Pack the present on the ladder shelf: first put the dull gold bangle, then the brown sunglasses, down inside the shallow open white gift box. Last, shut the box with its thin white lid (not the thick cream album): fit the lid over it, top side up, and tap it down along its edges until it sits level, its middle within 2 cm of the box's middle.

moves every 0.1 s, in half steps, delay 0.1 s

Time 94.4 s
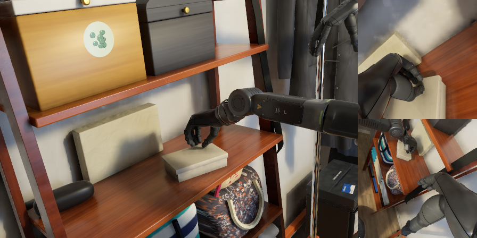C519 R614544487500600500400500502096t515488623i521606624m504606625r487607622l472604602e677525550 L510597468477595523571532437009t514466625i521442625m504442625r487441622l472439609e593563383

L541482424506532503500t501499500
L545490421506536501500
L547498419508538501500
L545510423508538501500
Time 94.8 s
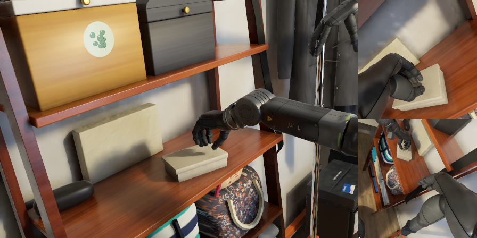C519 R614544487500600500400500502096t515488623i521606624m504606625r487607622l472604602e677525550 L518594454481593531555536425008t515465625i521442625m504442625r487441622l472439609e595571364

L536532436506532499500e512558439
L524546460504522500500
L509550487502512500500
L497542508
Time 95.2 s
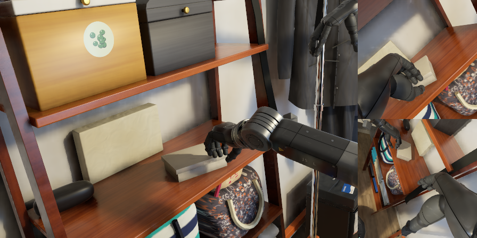C519 R614544487500600500400500502096t515488623i521606624m504606625r487607622l472604602e677525550 L525599444486592537540540417008t515465625i521442625m504442625r487441622l472439609e596579355

L488526525
L487510529
L485500530500492500500
L485496530500484500500m500500501
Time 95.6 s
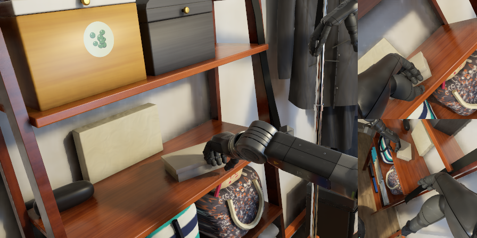C519 R614544487500600500400500502096t515488623i521606624m504606625r487607622l472604602e677525550 L523606448487592538539540417008t515465625i521442625m504442625r487441622l472439609e594583359

L481496532500478500500
L479496534500476500500e495462529
L475498536500474500500m499499500e495458535
L473498535500474500500e496458539
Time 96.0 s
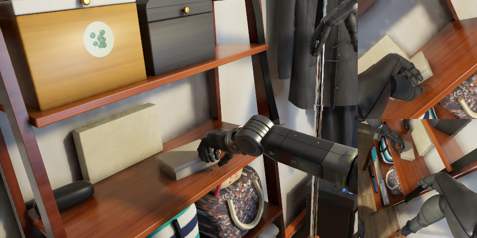C519 R614544487500600500400500502096t515488623i521606624m504606625r487607622l472604602e677525550 L519605453483592536549540423008t515465625i521442625m504443625r487441622l472439609e593579363

L471498531500480500500e494468543
L466498525500484502500e492486543
L460498518500490502500e488504543
L457498514m500499501
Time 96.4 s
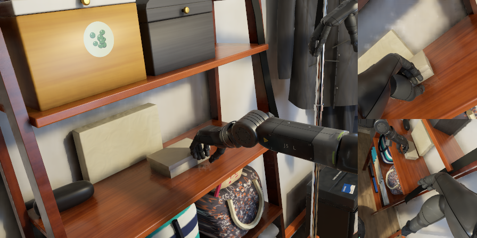C519 R614544487500600500400500502096t515488623i521606624m504606625r487607622l472604602e677525550 L512605460477592533561540431008t515465625i521442625m503442625r487441622l472439609e591573374

L459500512
L463498512
L477498508
Lm501499500
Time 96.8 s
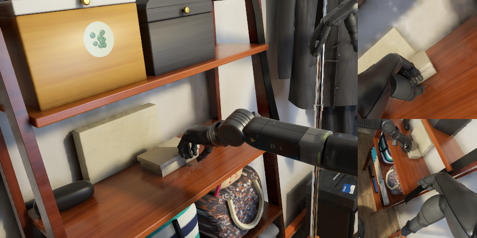C519 R614544487500600500400500502096t515488623i521606624m504606625r487607622l472604602e677526550 L504605463477592533561540432008t515465625i521442625m504442626r487441622l472439609e589577381

hold
L502498496
hold
L509494489m500501500
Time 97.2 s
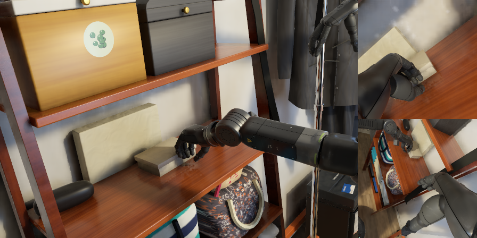C519 R614544487500600500400500502096t515488623i521606624m504606625r487607622l472604602e677526550 L503605463477592533561540432009t515465625i521442625m505441626r487441622l472439609e589578382

L524490476
L542480458498500498500
L555470445496500496500
L555466445495500494500e530456433
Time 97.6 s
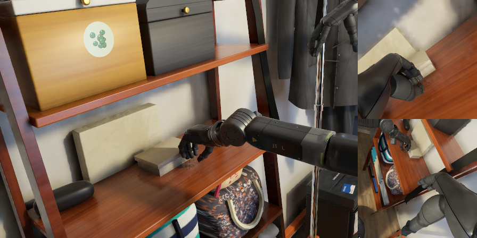C519 R613544487500600500400500502096t515488623i521606624m504606625r487607622l472604602e677526550 L507604459477592532562539432008t515465625i521442625m504442626r487441622l472439609e590575375

L544468454495500494500
L529478471
L513490489
hold
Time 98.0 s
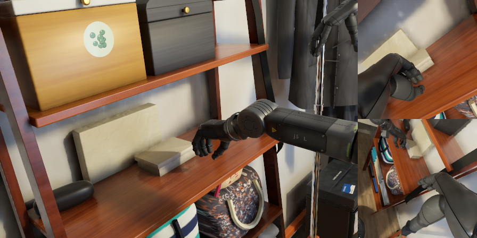C519 R614544487500600500400500502096t515488623i521606624m504606625r487607622l472604602e677525550 L516598450480593530563536431008t515465625i521442625m504442626r487441622l472439609e595568364

hold
hold
hold
hold
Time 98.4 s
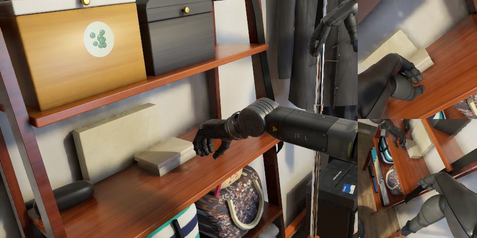C519 R614544487500600500400500502096t515488623i521606624m504606625r487607622l472604602e677525550 L516598450480593529563535431008t515465625i521442625m504442626r487441622l472439609e595568364

hold
L502498500
hold
hold
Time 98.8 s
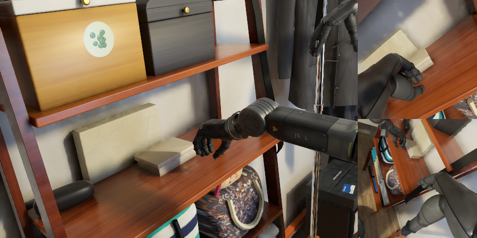C519 R614544487500600500400500502096t515488623i521606624m504606625r487607622l472604602e677525550 L516598450480593529563535431008t515465625i521442625m504442626r487441622l472439609e595568364

hold
L521490484498500498500t500505500i500495500m500495500r500495500l501495500
L543480470t500510500i500489500m500489500r500491500l500491500
L564468454496500496500t500515499i500485500m500485499r500489500l499485500
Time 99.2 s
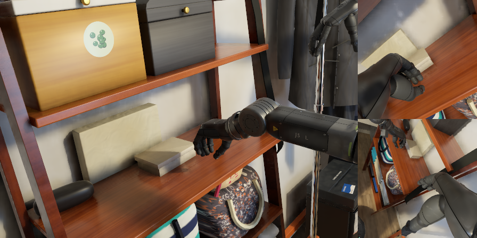C519 R613544487500600500400500502096t515488623i521606624m504606625r487607622l472604602e677525550 L518597448481594529563534430013t515467625i521439625m504439626r487439622l472437609e598566360

L573466447496500496500t500517499i500483500m500484499r500487500l499485500e546462439
L577466443496500496500t500518500i500482500m500482500r500483500l500482500
L577468443495502494500t500519500i500482500m500482500r500479500l501485499
L577470443495502494500t500518500i500483500m500482500r500480500l501486497
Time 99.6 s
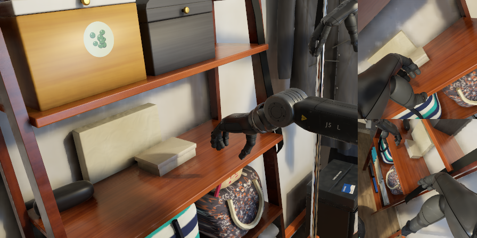C519 R614544487500600500400500502096t515488623i521606624m504606625r487607622l472604602e677525550 L533591438482595526564531430054t515487624i521418625m504418625r487420622l471416610e608560347

L573470445495500494500
L564472452496500496500e550488453
L549476465496500496500e537490468
L526488481r500499500e521494484
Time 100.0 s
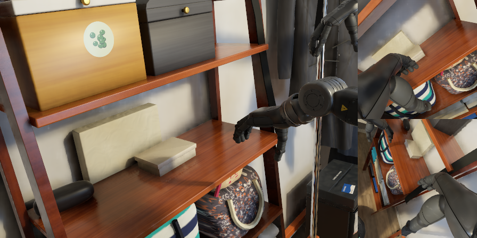C519 R614544487500600500400500502096t515488623i521606624m504606625r487607622l472604602e677525550 L547585427485596524564528429083t515502624i521404625m504404625r487404622l472405607e618558337

L510496495
L500500500
hold
hold
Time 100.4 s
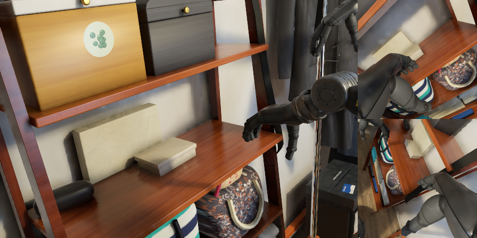C519 R614544487500600500400500502096t515488623i521606624m504606625r487607622l472604602e677525550 L549584426486596523565527428084t515503624i521404625m504404625r487404622l472405607e619557337

hold
hold
L498500502
hold
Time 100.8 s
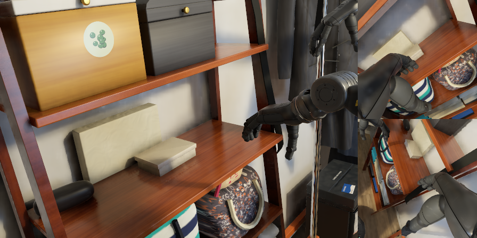C519 R614544487500600500400500502096t515488623i521606624m504606625r487607622l472604602e677525550 L549584426486596523565526428084t515503624i521404625m504404625r487404622l472405607e619557337

hold
hold
hold
hold
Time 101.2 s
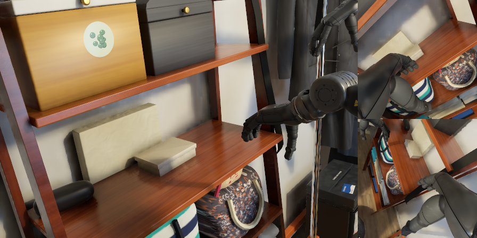C519 R614544487500600500400500502096t515488623i521606624m504606625r487607622l472604602e677525550 L549584426486596523565526428084t515503624i521404625m504404625r487404622l472405607e618557337

hold
hold
hold
hold
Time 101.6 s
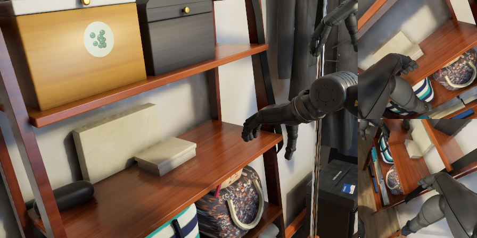C519 R614544487500600500400500502096t515488623i521606624m504606625r487607622l472604602e677525550 L549584426486596523565526428084t515503624i521404625m504404625r487404622l472405607e618557337

hold
hold
hold
hold
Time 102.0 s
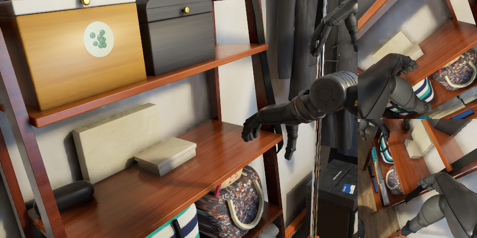C519 R614544487500600500400500502096t515488623i521606624m504606625r487607622l472604602e677525550 L549584426486596523565526428084t515503624i521404625m504404625r487404622l472405607e618557337

hold
hold
hold
hold
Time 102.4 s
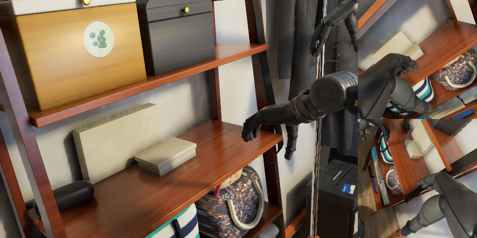C519 R614544487500600500400500502096t515488623i521606624m504606625r487607622l472604602e677525550 L549584426486596523565526428084t515503624i521404625m504404625r487404622l472405607e618557337

done
